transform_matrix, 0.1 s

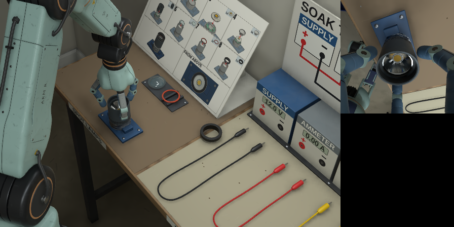R 412 -94 79, 0 0 -100, -6 -100 0, 66, tips 0 -41 146, 36 20 146, -36 21 146. Base. Camera -595 -373 1169, 67 9 -73, 14 -99 0
matrix: 0.998 -0.056 -0.002 0.412 -0.056 -0.998 0.001 -0.094 -0.002 0.000 -1.000 0.079; gripper: 0.066; thumb: 0.000 -0.041 0.146; index: 0.036 0.020 0.146; middle: -0.036 0.021 0.146
base: 0.000 0.000 0.000

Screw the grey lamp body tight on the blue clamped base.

matrix: 0.905 0.426 -0.002 0.412 0.426 -0.905 -0.001 -0.095 -0.002 0.000 -1.000 0.079; thumb: 0.000 -0.042 0.146; middle: -0.036 0.020 0.147
